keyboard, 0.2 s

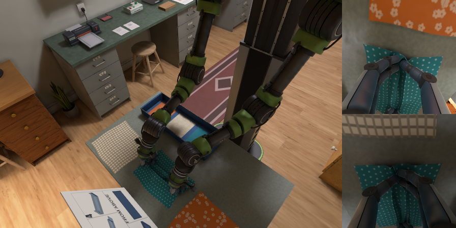R -165 932 473, 1 100 1, 68 -1 73, 0, tips 0 -8 146, 12 5 147, -12 6 147. L -24 932 339, 1 100 1, -68 1 -73, 0, tips 0 11 146, 12 -6 147, -12 -6 147. Base. Camera 950, -5 77 64, 100 7 0

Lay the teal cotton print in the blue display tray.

R> r8 s1 L> r8
